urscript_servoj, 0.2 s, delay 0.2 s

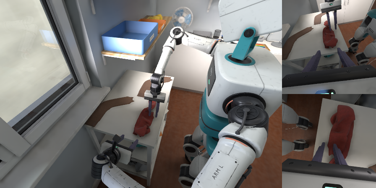R joints 100 18 -127 103 -84 41 -14, 400 -23 815, -1 23 -97, 100 4 0, 34. L joints 65 66 -84 83 -42 66 -95, 456 242 888, -2 -79 -61, -100 3 -1, 69. Torso joints 376. Base. Camera 254 578 1545, 27 -70 -66, -94 -34 -2
servoj([1.7442, 0.3160, -2.2243, 1.8051, -1.4615, 0.7240, -0.2401]) # right
rq_move(187) # right
servoj([1.1427, 1.1443, -1.4736, 1.4437, -0.7331, 1.1573, -1.6634]) # left
rq_move(117) # left
set_torso([0.376])
set_base([0.000, 0.000, 0.0000])

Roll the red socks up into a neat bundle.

servoj([1.7420, 0.2903, -2.2344, 1.7977, -1.4843, 0.7300, -0.2078]) # right
servoj([1.1418, 1.1444, -1.4737, 1.4432, -0.7326, 1.1569, -1.6649]) # left
set_base([0.000, 0.000, 0.0004])
